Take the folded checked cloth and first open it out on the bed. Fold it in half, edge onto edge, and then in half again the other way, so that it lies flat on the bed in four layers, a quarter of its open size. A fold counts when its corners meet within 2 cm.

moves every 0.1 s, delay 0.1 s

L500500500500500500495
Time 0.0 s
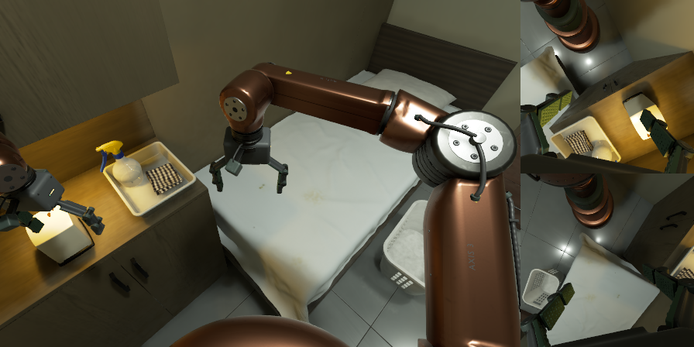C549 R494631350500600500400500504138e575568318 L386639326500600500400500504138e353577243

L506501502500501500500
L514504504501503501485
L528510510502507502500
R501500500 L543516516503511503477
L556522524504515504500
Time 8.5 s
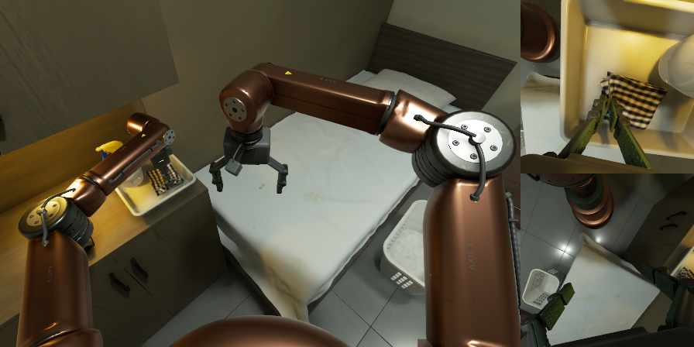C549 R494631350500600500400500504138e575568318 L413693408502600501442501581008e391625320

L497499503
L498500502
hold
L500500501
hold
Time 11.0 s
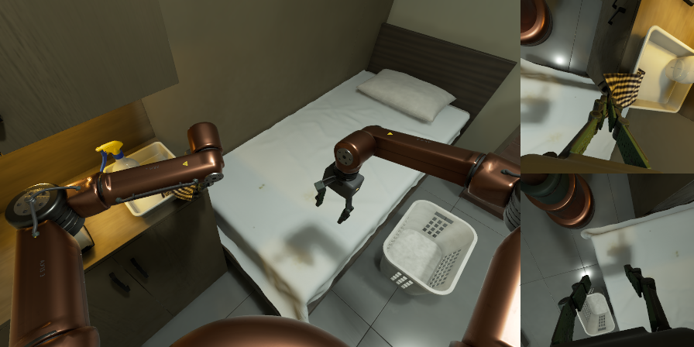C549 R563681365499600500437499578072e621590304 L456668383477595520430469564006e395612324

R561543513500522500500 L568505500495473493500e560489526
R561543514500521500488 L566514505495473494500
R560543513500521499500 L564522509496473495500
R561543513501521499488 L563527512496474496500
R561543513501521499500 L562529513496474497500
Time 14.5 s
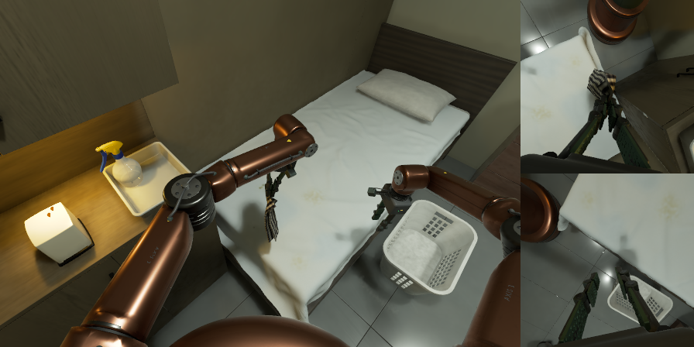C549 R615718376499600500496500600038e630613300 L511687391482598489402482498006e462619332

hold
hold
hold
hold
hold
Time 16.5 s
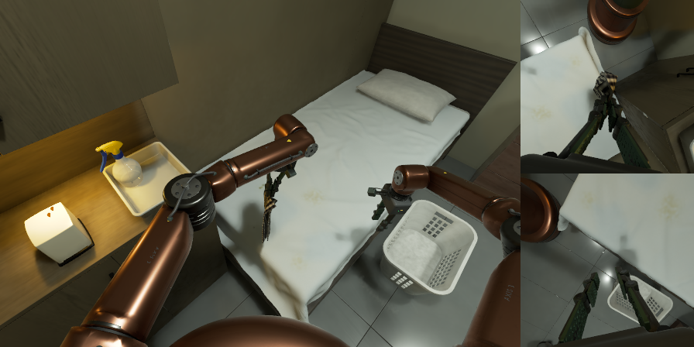C549 R615718376499600500496500600038e630613300 L511687391482598489402482498006e462619332

hold
hold
hold
hold
hold
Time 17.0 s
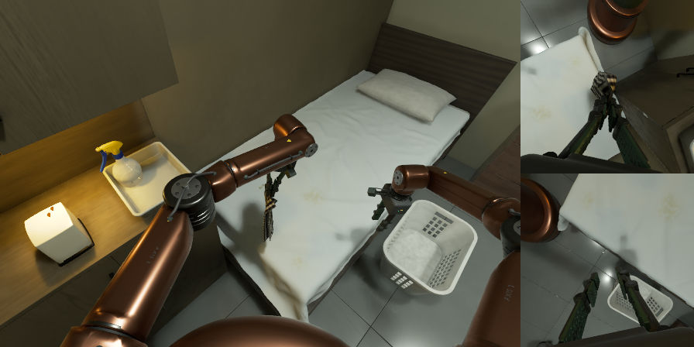C549 R615718376499600500496500600038e630613300 L511687391482598489402482498006e462619332

L499499500
R500499500
hold
Re501501500 Le497499502
hold
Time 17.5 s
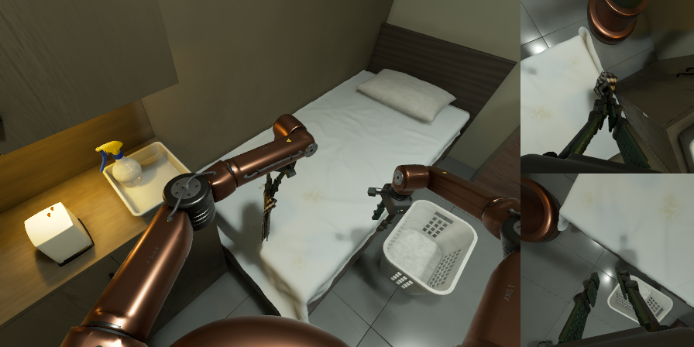C549 R615718376499600500496500600038e630613300 L510687391482598489402482498006e462619332

hold
Re503502499 L500498500e496503502
Le496505503
R500499499
Re504505498 Le495507504
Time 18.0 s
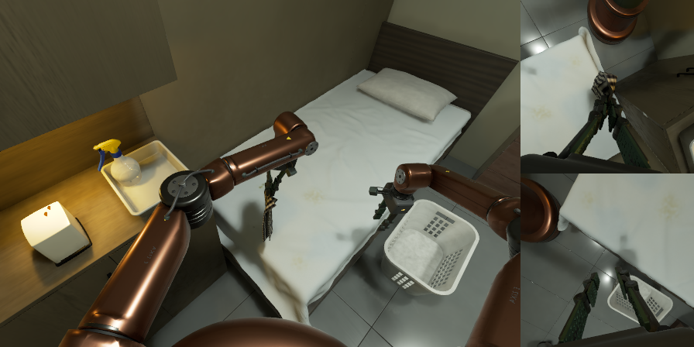C549 R615714375499600500496500600038e631610298 L510683389482598489402482498006e460617332

Re504506498 Le495508504
Re505508497 Le494510505
Re505508497 Le494509505
Re505508497 Le494510505
Re505509497 Le494511506
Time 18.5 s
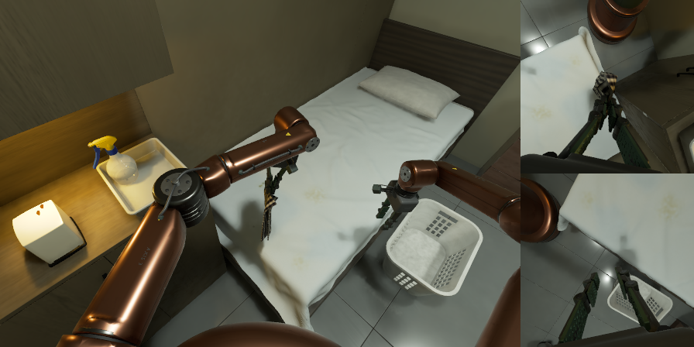C549 R615708372499600500496500600038e632606294 L510677386482598489402482498006e458613331

R500498500e505509497 L500498499e494513506
Re506511497 Le494512507
Re506511497 Le494513507
Re506513497 Le494513507
Re506513497 Le494514508
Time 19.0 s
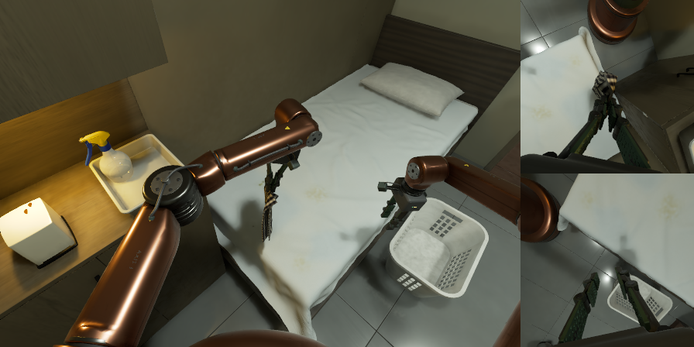C549 R615698367499600500496500600038e634600287 L510667381482598489402482498006e455609328

Re506514497 Le494515509
Re506515497 Le494516509
Re506517497 Le495517509
R500499500e506518496 Le495516509
Re506519497 Le496517509
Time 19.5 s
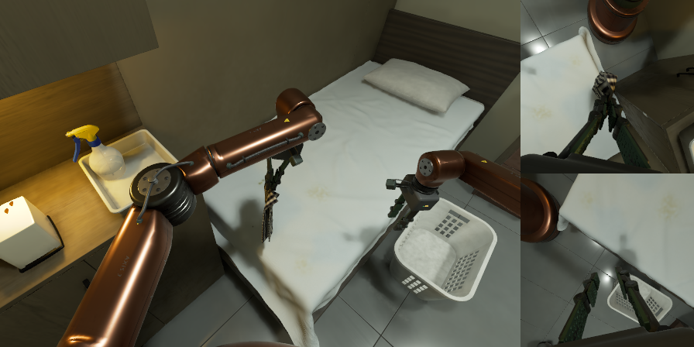C549 R615685359499600500496500600038e637594278 L510654373482598489402482498006e453603324

Re506519497 Le496517509
Re506520497 Le496516510
Re506521497 Le496514509
Re506522497 Le496511509
Re506522498 Le496508508
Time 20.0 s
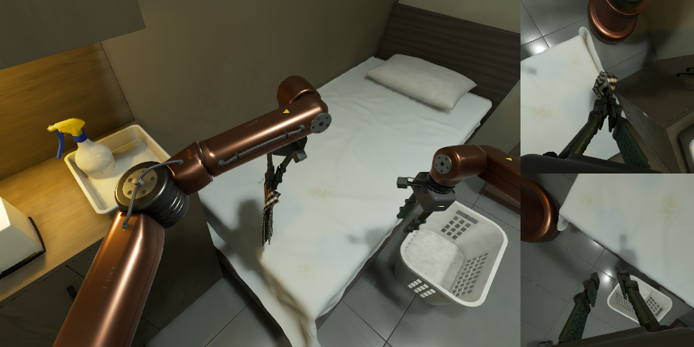C549 R614672350499600500496500600038e639589267 L510641364482598489402482498006e451596319

Re505523498 Le496504507
Re505523499 Le496504506
Re505523499 Le496502506
Re505524500 Le497502505
Re505525500 Le497501504
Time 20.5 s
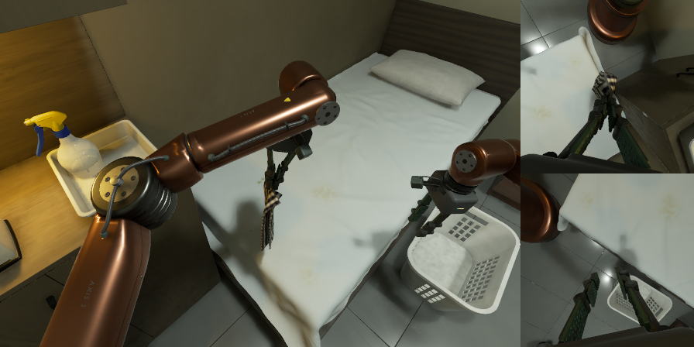C549 R614659339499600501496499600038e640585256 L509628353482598489402482498006e449584311

Re505529501 Le497504505
Le498504504
Re501508501 L499499499e498500501
Re500508501 Le498502502
Re501515501 Le498504503
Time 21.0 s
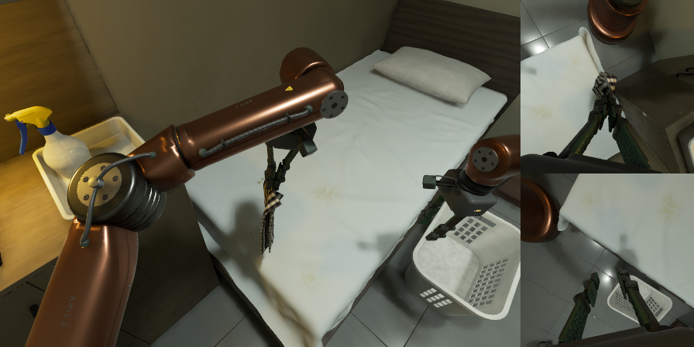C549 R614651333499600500496500600038e641584250 L509620347482598489402482498006e448576306

Re503524502 Le499505503
Re504527502 Le500504502
R499498499e504526503 L500498499e501503500
Re503524503 Le501501499
Re503524504 Le501503499
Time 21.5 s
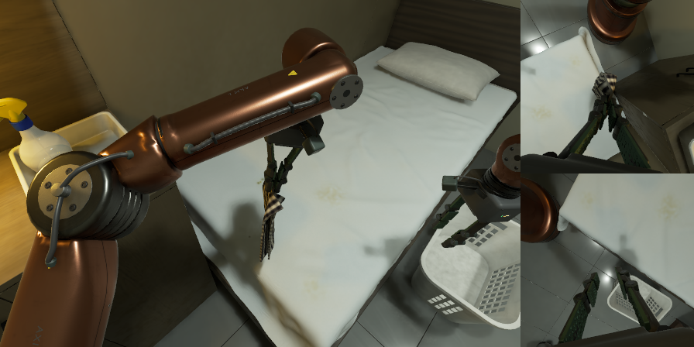C549 R613638322499600500496499600038e642580239 L508608336482598489402482498006e448565295

Re502524505 Le501504499
Re502526506 Le501505500
Re502524506 Le502504499
R500500499e502522506 Le502504498
R500501499e501519506 L500500500e503503497
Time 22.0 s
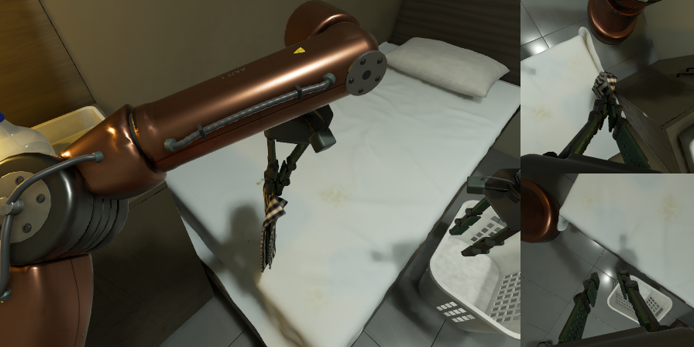C549 R613627311499600500496500600038e643578231 L508596325482598489402482498006e448555284

Re501518505 Le502502497
R500501500e501516505 Le502502497
Re501514505 Le502501497
Re500512505 Le502502498
Re500510504 Le501502498
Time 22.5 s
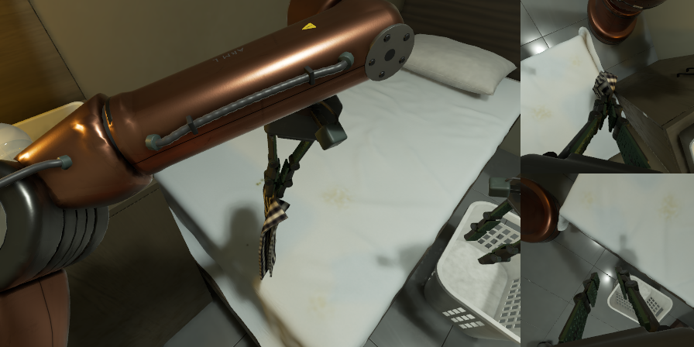C549 R612620305499600500496500600038e643577226 L508589319482598489402482498006e449548277

Re500509504 L499501500e501502498
Le502501498
R499501500
R499501500
hold
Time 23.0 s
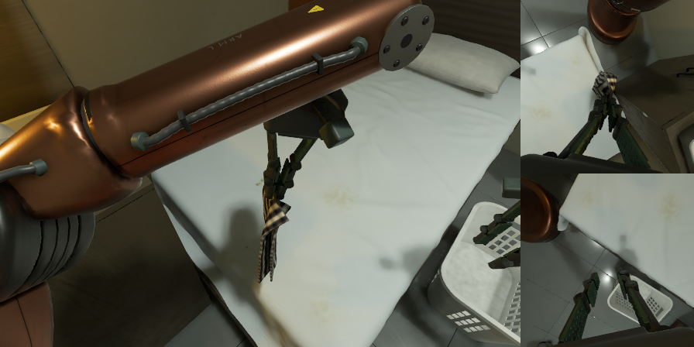C549 R612616301499600500496500600038e643576224 L507585315482598489402482498006e449544273

hold
hold
hold
hold
hold
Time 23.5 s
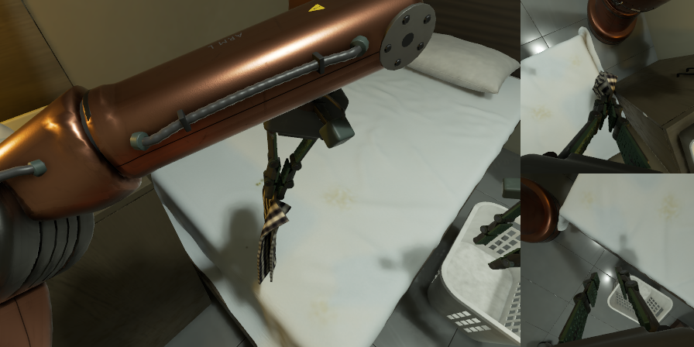C549 R612616301499600500496500600038e643576224 L507585315482598489402482498006e449544273

hold
hold
hold
hold
hold
L501510499501499499500
